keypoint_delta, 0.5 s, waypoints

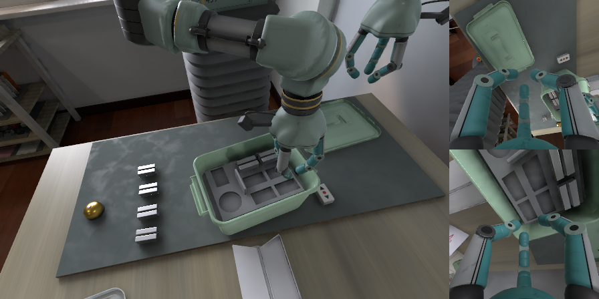R 111 386 267, 4 99 -12, 62 6 78, 28, tips 0 -16 147, 30 17 146, -14 8 147. L 296 293 452, 0 100 0, 35 0 -94, 23, tips 0 20 146, 17 -10 146, -17 -10 146. Base. Camera 554, -5 76 64, 100 7 0

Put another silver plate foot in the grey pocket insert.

R504544494503500502498499495t500500500i499500500m500500500 L499500499501500501501500501t500500499i500500500m500500500 B500500500
